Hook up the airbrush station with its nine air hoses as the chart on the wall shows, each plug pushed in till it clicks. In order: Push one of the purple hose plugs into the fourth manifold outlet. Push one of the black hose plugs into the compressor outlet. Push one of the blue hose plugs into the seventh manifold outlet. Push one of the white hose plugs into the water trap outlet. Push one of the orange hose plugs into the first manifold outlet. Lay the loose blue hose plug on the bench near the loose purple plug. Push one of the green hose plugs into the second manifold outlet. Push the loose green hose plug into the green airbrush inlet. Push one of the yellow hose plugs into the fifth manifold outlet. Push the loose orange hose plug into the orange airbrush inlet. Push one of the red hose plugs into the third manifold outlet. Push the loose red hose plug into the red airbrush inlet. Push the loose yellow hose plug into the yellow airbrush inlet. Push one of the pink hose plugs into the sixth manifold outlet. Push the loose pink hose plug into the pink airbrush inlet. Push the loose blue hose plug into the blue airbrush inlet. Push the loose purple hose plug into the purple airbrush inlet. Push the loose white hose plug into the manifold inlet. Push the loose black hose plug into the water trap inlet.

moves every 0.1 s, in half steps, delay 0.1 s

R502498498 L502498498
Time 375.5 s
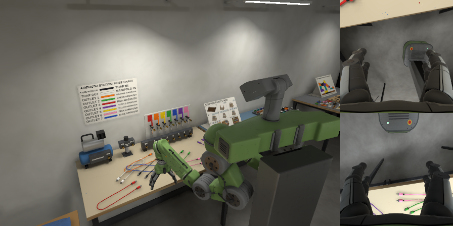C523 R580716522501600500406501467126t518426647i518574647m482574647r482426647e633681473 L485715487499600501594500533126t518574647i518426647m482426647r482574647e540680440

R502494498 L502494498
R502484498e500484500 L502482498e500484500
R502468498e500470500 L502468498e500470500
R502454500e498458502 L502454500e500460500
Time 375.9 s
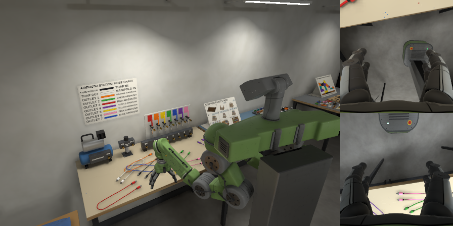C523 R580713522501600500406501467126t518426647i518574647m482574647r482426647e633679473 L485712487500600501594500533126t518574647i518426647m482426647r482574647e540679440

R502450500e500456502 L502450498e500458500
R502450498e500454500 L502448498e500456500
R502452498e500456500 L502452498e500456500
R502454498e500456500 L502454498e500456500
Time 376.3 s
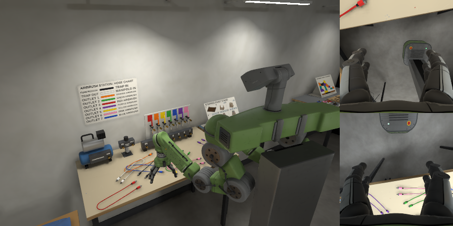C523 R580703522501600501406501467126t518426647i518574647m482574647r482426647e633669473 L485702487499600502594500533126t518574647i518426647m482426647r482574647e540669440

R502456498e500456500 L502454498e500456500
R502454498e500456500 L502452498e500456500
R502458498e500458500 L502458498e500456500
R502470498e500468500 L502470498e500466500
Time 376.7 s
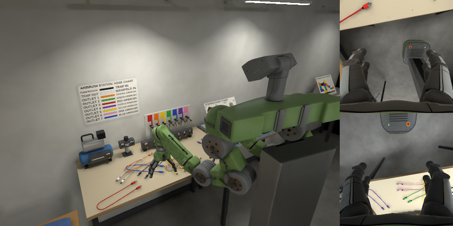C523 R580693522501600500406501467126t518426647i518574647m482574647r482426647e633659473 L485692487499600502594500533126t518574647i518426647m482426647r482574647e540659440

R502486498e500486500 L502486498e500484500
Re500494500 L502494500
hold
hold
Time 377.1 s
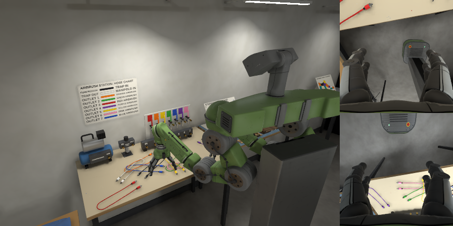C523 R580690522502600500406502467126t518426647i518574647m482574647r482426647e633655473 L485690487500600501594500533126t518574647i518426647m482426647r482574647e540655440

hold
R502498498
hold
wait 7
R512506510500498500500t500505500i500495500m500495500r500505500 L484500498500494500500
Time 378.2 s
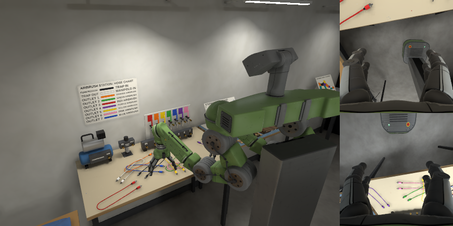C523 R580690522501600500406501467126t518426647i518574647m482574647r482426647e633655473 L485689487500600501594500533126t518574647i518426647m482426647r482574647e540655440

R523516526500496500500t500510500i500490500m500490500r500510500 L464502495500488500500
R541528549500492500500t500512500i500489500m500489500r500511500 L440504483500480500500
R555538565500488500500t500510500i500489500m500489500r500511500 L425506467500472502500
R567544573502488500500t500507500i500489500m500489500r500511500 L427506443500468502500
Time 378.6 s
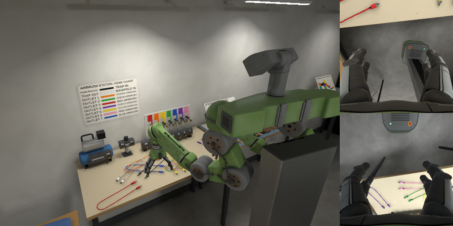C523 R587695530501600500407501463110t518437647i518563647m482563647r482437647e634658476 L475690484500600501590500544126t518574647i518426647m482426647r482574647e533655443

R573546575502486500500t500505500i500489500m500489500r500511500e506516508 L438506419500466502500e474512487
R581544568502486500500t500505500i500489500m500489500r500511500e508500508 L450506401500464502500e484516478
R589544560502486500500t500506500i500489500m500489500r500511500e510496506 L460506391500464502500e491512474
R595544548502486500500t500507500i500489496m500489496r500511496 L478506388500466502500e503510470
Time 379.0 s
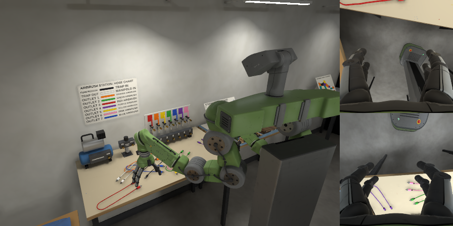C523 R600704544501600500411501454092t518444647i518552647m482552647r482448647e636660478 L463692470500600501578500563126t518574647i518426647m482426647r482574647e529656440

R599546538502486500500t500508500i500489491m500489491r500511491e510506502 L494506388500466502500e513510470
R597548534502488500500t500509499i500488485m500488485r500512485 L510504388498464502500e525508470
R591544530502488500500t500509496i500489487m500489487r500511487 L522504386498464500500e533506475
R572536521502490498500t500509492i500489492m500489492r500510492e508506502 L532506389498464500500e536508477
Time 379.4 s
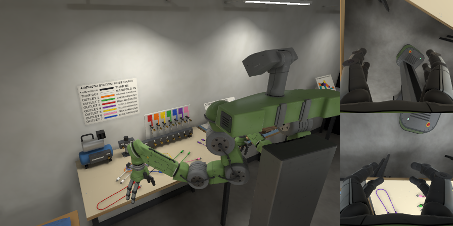C523 R620714553500600500416500446068t518453647i518537639m482537639r482463639e640661480 L460694446499600502559499581126t518574647i518426647m482426647r482574647e531658434

R546522513502494498500t500509489i500489497m500489497r500510497 L538506389498464500500e536508481
R522510504t500512487i500494499m500494499r500506499 L542508389498466500500
Rt500510491i500495500m500495500r500505500e502546500 L542508389498466500500
Rt500508495i500496500m500496500r500505500 L546508393498464500500
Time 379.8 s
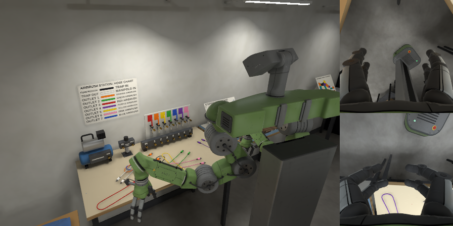C523 R631720556500600500419500442042t518466635i518524631m482524631r482475631e642662481 L467695422498600501536499593126t518574647i518426647m482426647r482574647e539660429

Rt500506499r500504500 L550510393498464498500
Rt500505500 L550510399498466498500
Rt500506500 L546508407498470498500
Rt500504499i500497499m500497499r500503499 L537506431498476500500
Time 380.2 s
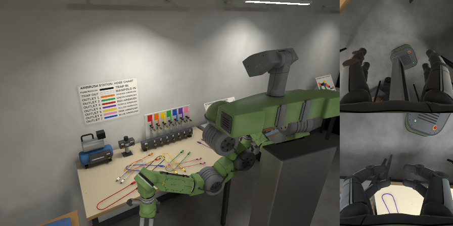C523 R631719556501600500419501442029t518475631i518521631m482521631r482479631e642662481 L477697399498600501510499599126t518574647i518426647m482426647r482574647e544660427

Rt500501500i500500499m500500499r500501500 L525504454498484500500
Rt500500499i500498499m500498499r500502499 L512502476
Rt500501500i500501500m500501500r500499500
Rt500501500
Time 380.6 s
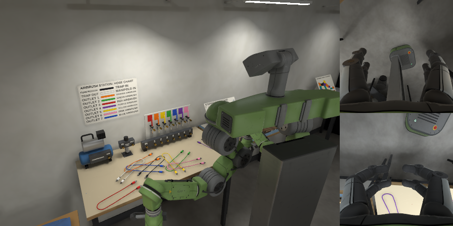C523 R631719556501600500419501442025t518478630i518519630m482519630r482481630e642662481 L482698389498600501497499600126t518574647i518426647m482426647r482574647e544661426

L502500500
hold
B504502501
B512506503
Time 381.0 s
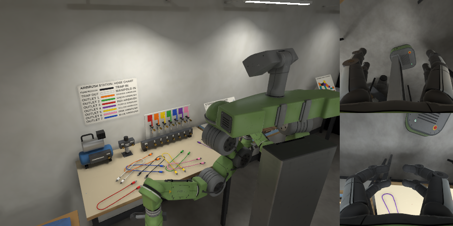C523 R631719556501600500419501442024t518479630i518520630m482520630r482480630e642662481 L482698389498600500498500600126t518574647i518426647m482426647r482574647e544661426

B520510505
B528514508
B535518510
R494502506 B542521511
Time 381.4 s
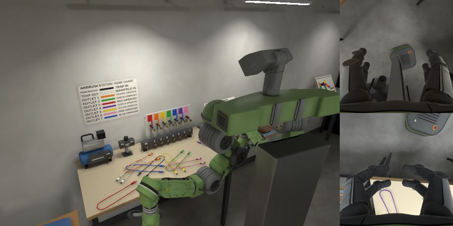C523 R624719562500600501420501440025t518479630i518520630m482520630r482480630e635662487 L478698392498600500496500600126t518574647i518426647m482426647r482574647e538661432

B548524512
B552526514
B555528515
B557529516
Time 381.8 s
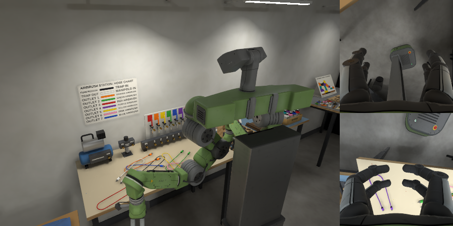C523 R602719579501600501422501437025t518479630i518520630m482520630r482480630e616662504 L462698404498600500492500600126t518574647i518426647m482426647r482574647e522661445

B559530516
B560530516
B558529516
B556528516
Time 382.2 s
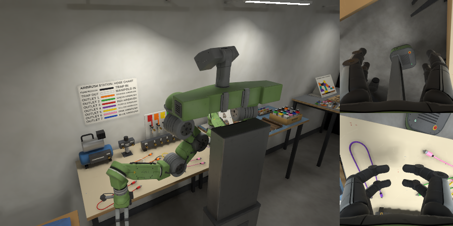C523 R570720601501600501425501433025t518479630i518520630m482520630r482480630e585662529 L440698418498600500487500599126t518574647i518426647m482426647r482574647e495661464

B552526514
B548524513
B542521511
B536518510
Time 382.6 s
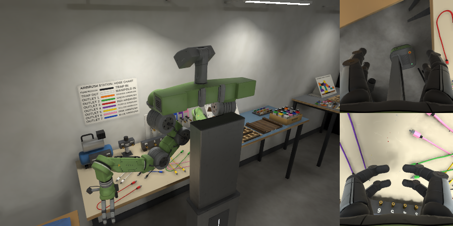C523 R547720615501600500428501431025t518479630i518520630m482520630r482480630e569662541 L424698427499600500483500599126t518574647i518426647m482426647r482574647e480661473

B529514508
B521511506
B513507503
hold
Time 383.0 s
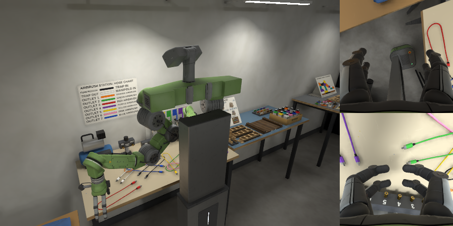C523 R531720624501600500430501429025t518479630i518520630m482520630r482480630e554662551 L413698433499600500481500598126t518574647i518426647m482426647r482574647e468661481

hold
R508498498 B500500500
R518502510
R531508527
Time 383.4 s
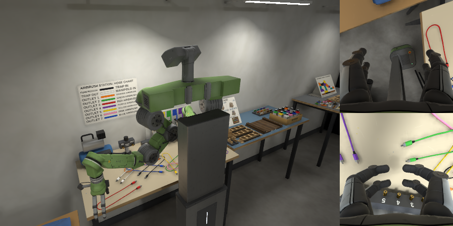C523 R532719624501600501430501429025t518479630i518520630m482520630r482480630e554662551 L413698433498600500481500598126t518574647i518426647m482426647r482574647e467661481

R555516547
R581520562
R597522570
R601522570
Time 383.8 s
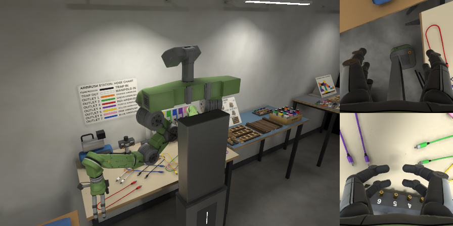C523 R543722633501600500430500429025t518479630i518520630m482520630r482480630e555662558 L412698433499600500481500598126t518574647i518426647m482426647r482574647e467661481

R593524562
R575526549
R547524531
R522520514
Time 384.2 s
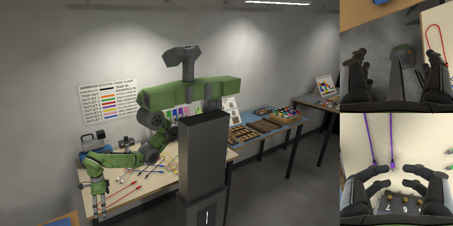C523 R562728646500600500430500429025t518479630i518520630m482520630r482480630e560662570 L413698433498600500481500598126t518574647i518426647m482426647r482574647e467661481

R506512504
hold
R500498496502500500500
hold
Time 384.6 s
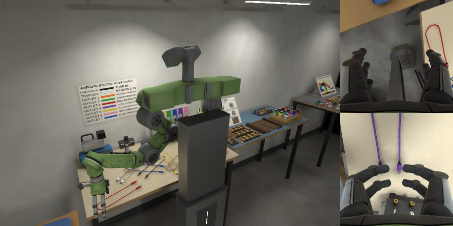C523 R565731649501600500430501429025t518479630i518520630m482520630r482480630e561663572 L413698433498600500481500598126t518574647i518426647m482426647r482574647e467661481

hold
R502498500
hold
R500504498
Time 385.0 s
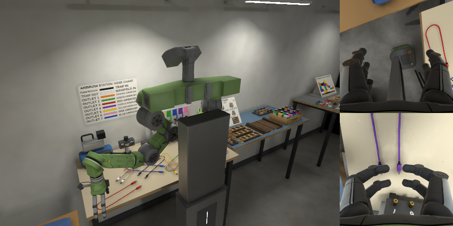C523 R565731648500600501430501429025t518479630i518520630m482520630r482480630e561663572 L413698433498600500481500598126t518574647i518426647m482426647r482574647e467661481

R500512494
R500524490
R498536484
R498542484
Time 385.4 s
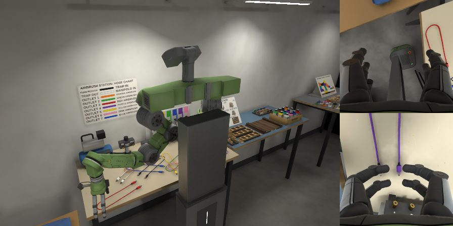C523 R565735647501600501430501429025t518479630i518520630m482520630r482480630e561665571 L413698433498600500481500598126t518574647i518426647m482426647r482574647e467661481

R498542490
R500534494
R500522496
R500510498
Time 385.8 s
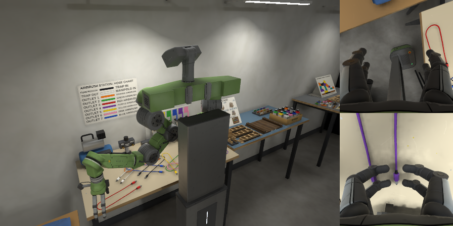C523 R564743645500600500430501429025t518479630i518520630m482520630r482480630e561668570 L413698433498600500481500598126t518574647i518426647m482426647r482574647e467661481

hold
hold
R502500498
hold
hold
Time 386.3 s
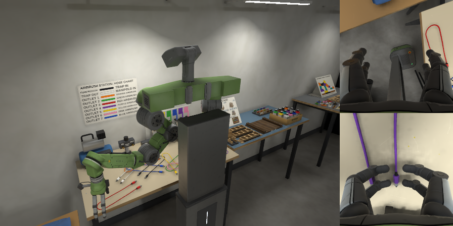C523 R564744645500600501430501429025t518479630i518520630m482520630r482480630e561668570 L413698433498600500481500598126t518574647i518426647m482426647r482574647e467661481

R500502498
R500506498
R500506498
R502506498
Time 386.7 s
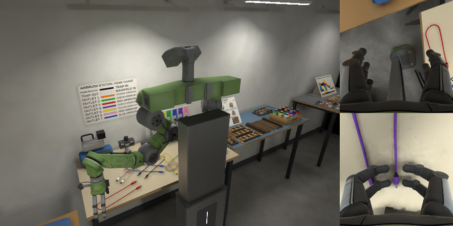C523 R564745645501600501430501429025t518479630i518520630m482520630r482480630e561668570 L413698433498600500481500598126t518574647i518426647m482426647r482574647e467661481

R502506500
R500506500
R500504498
R500504498
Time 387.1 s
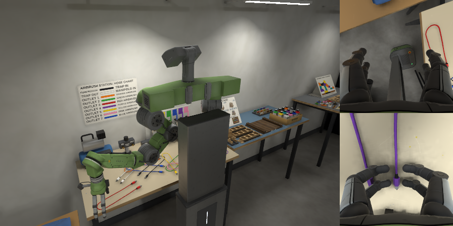C523 R564747646500600501430501429025t518479630i518520630m482520630r482480630e561669570 L413698433498600500481500598126t518574647i518426647m482426647r482574647e467661481

R500506498
R500506498
R502506500
R502506500
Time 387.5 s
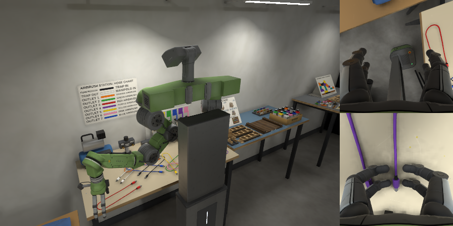C523 R564748646500600501430501429024t518480630i518520630m482520630r482480630e561669571 L413698433498600500481500598126t518574647i518426647m482426647r482574647e467661481

R500498498
Rr500499501
Rt500500501
hold
hold
